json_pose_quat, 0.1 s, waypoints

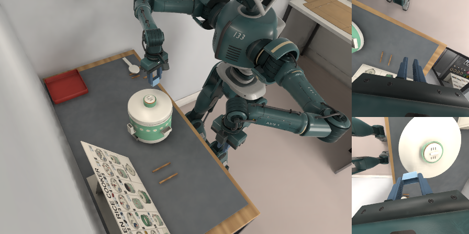R 436 -57 261, 0 -1 -100, 97 25 0, 39. L 384 359 257, 0 0 -100, -18 98 0, 15. Base. Camera 806 659 1046, -35 -50 -79, -86 52 5
{"right": {"position": [0.436, -0.057, 0.261], "rotation": [0.001, 0.613, 0.790, -0.004], "gripper": 0.039}, "left": {"position": [0.384, 0.359, 0.257], "rotation": [0.000, 0.090, -0.996, -0.001], "gripper": 0.015}, "base": [0.000, 0.000, 0.000]}

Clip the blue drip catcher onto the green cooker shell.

{"right": {"position": [0.452, 0.030, 0.274], "rotation": [0.000, 0.628, 0.778, 0.001], "gripper": 0.030}, "left": {"position": [0.383, 0.358, 0.257], "rotation": [0.000, 0.092, -0.996, -0.002]}, "base": [0.000, 0.000, -0.001]}
